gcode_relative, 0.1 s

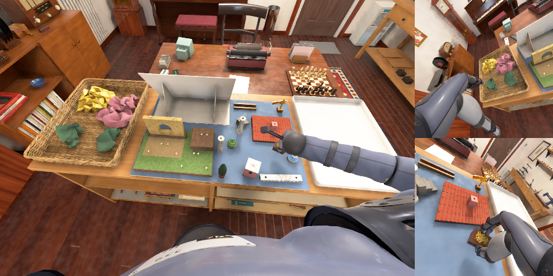R 420 -405 83, 4 -4 -100, 69 -72 5, 25, tips 15 25 124, 24 64 126, 6 66 125, -10 41 57, -22 41 52. L 398 462 464, 0 0 -100, -100 0 0, 96, tips 15 12 123, 21 -106 124, 4 -106 125, -13 -107 122, -28 -104 102. Base. Head -11 56. Camera 120 -14 706, 55 -11 -83, -20 -98 0

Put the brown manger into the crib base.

T1 G91 G1 X1.3 Y5.3 Z16.3 A0.0 B-0.1 C1.0 S10.1
